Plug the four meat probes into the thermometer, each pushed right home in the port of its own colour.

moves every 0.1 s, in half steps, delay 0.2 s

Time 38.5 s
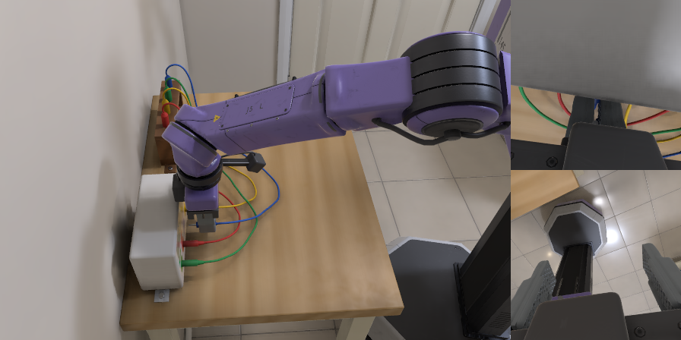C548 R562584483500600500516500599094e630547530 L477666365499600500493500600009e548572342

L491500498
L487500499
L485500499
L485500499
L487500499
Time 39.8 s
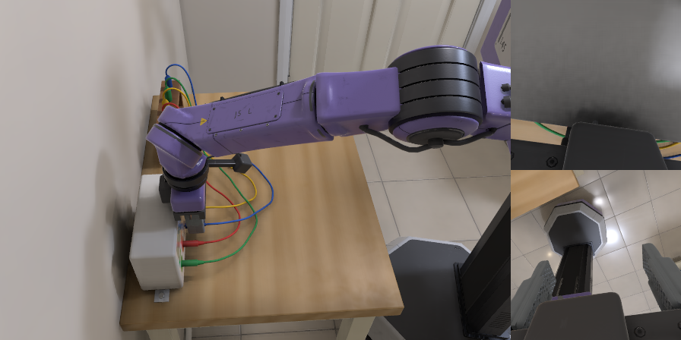C548 R563584483500600500516500599094e630547530 L472666365501600500493500600009e546577345

L498500500500500502500
hold
hold
hold
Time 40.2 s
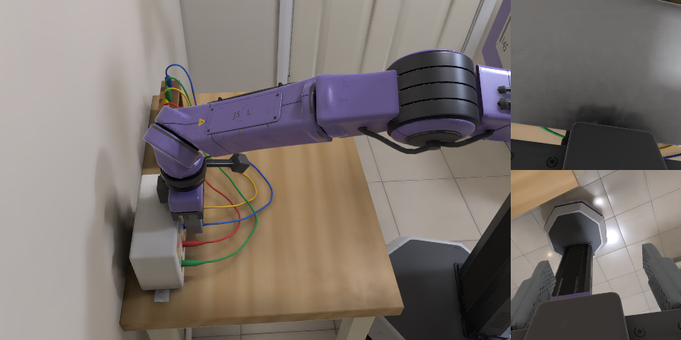C548 R564584483500600500516500599094e630547530 L472666365501600500493500600009e545579346

hold
hold
L496500501500500502519
hold
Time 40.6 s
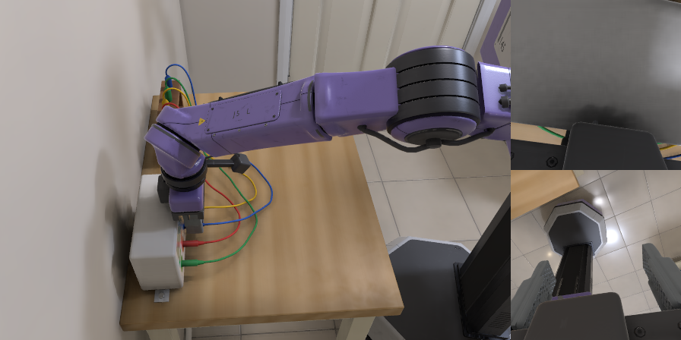C548 R563584483500600500516500599094e630547530 L472666365501600500493500600009e546578345

hold
hold
hold
hold
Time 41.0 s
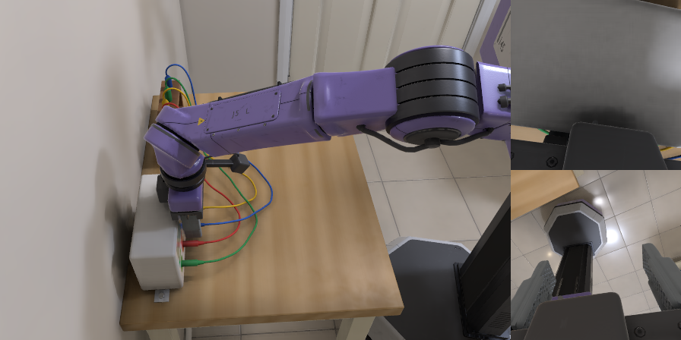C548 R562584483500600500516500599094e630547530 L471666365500600500493500600028e546577345

hold
L509474502
L523446503
L550420505
L581412504498500500529
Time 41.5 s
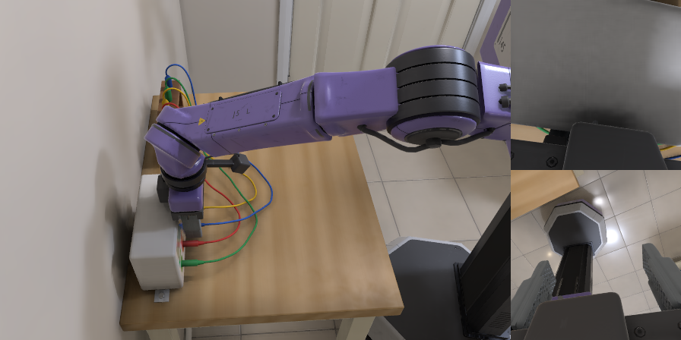C548 R562584483500600500516500599094e630547530 L471665365500600500493500600028e546577345

L604414504
L616420505500500500540e579394453
L606434504500500498536e572418458
L585450505
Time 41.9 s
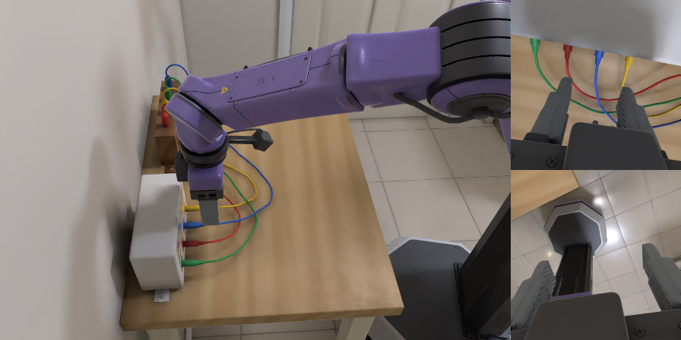C548 R562584483500600500516500599094e630547530 L482652366499600500493500600057e554561340

L554470502
hold
hold
hold
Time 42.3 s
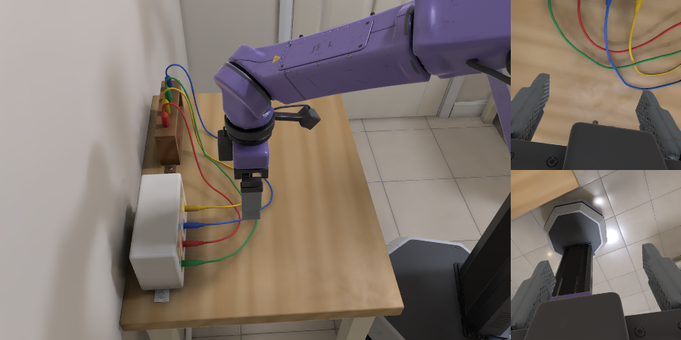C548 R563584483500600500516500599094e630547530 L497642366498600500493500600093e565549334

hold
hold
hold
hold
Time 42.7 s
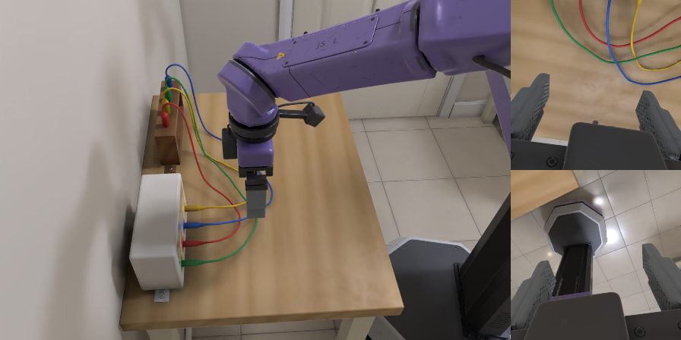C548 R562584483500600500516500599094e630547530 L498642366499600500493500600093e565548334

hold
hold
hold
hold
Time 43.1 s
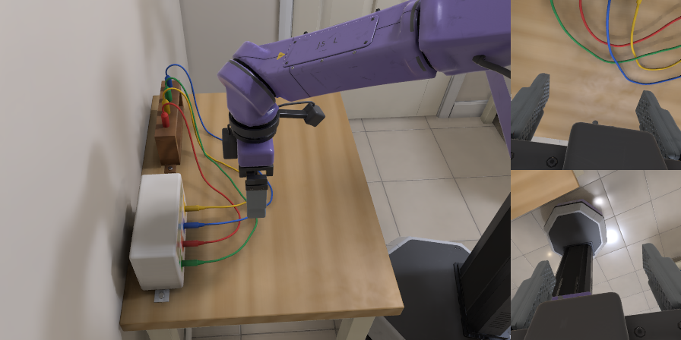C548 R562584483500600500516500599094e630547530 L498642366500600500493500600093e565548334

hold
hold
hold
hold
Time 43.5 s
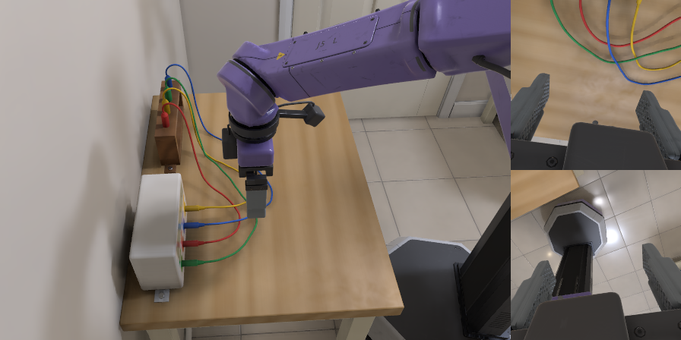C548 R562584483500600500516500599094e630547530 L498642366500600500493500600093e565548334

done
